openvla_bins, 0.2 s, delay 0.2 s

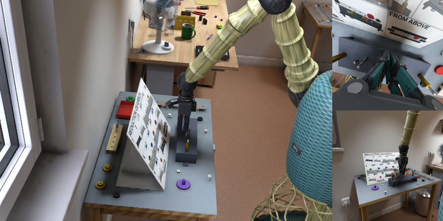R 74 72 1761, -6 83 55, 5 -55 83, 5. Camera 1123, 7 -83 -55

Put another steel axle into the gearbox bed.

128 128 128 128 128 128 0
